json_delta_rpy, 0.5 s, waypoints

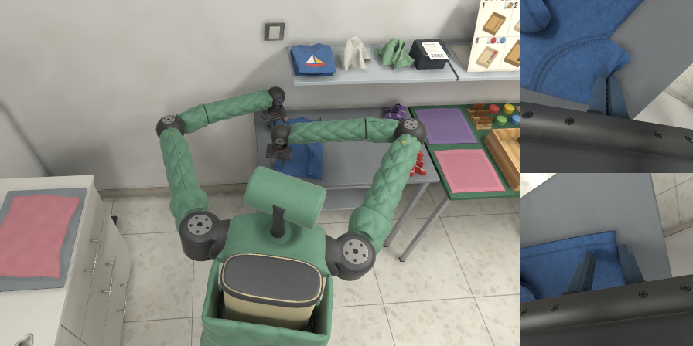R 611 35 755, 0 0 -100, 0 100 0, 34. L 855 85 744, 0 1 -100, -50 86 0, 3. Base. Camera -488 7 2120, 61 6 -79, 14 -99 3

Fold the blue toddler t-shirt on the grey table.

{"right": {"position": {"x": -0.8, "y": 2.9, "z": -7.9}, "rotation": {"roll": -2.1, "pitch": -0.3, "yaw": -0.1}, "grip": 0.36}, "left": {"position": {"x": -0.1, "y": -0.2, "z": -3.5}, "rotation": {"roll": 0.0, "pitch": -0.1, "yaw": 0.0}, "grip": 0.00}}
